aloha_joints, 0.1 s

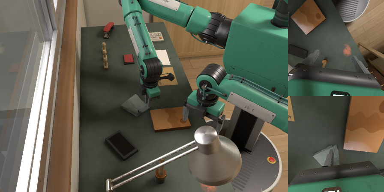R joints -43 110 23 134 84 -68 86, 381 -372 45, -3 -6 -100, 49 87 -7, 17. L joints 96 9 -84 97 97 -96 89, 495 -74 204, 0 0 -100, 0 100 0, 110. Torso joints 504. Camera 1124 129 934, -59 -42 -69, -59 81 1
[1.684, 0.161, -1.463, 1.700, 1.698, -1.681, 1.553, 1.00, -0.759, 1.918, 0.406, 2.339, 1.471, -1.193, 1.508, 0.15, 0.504]

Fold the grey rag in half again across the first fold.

[1.683, 0.162, -1.464, 1.701, 1.697, -1.679, 1.553, 1.00, -0.776, 1.951, 0.401, 2.343, 1.445, -1.175, 1.301, 0.15, 0.505]
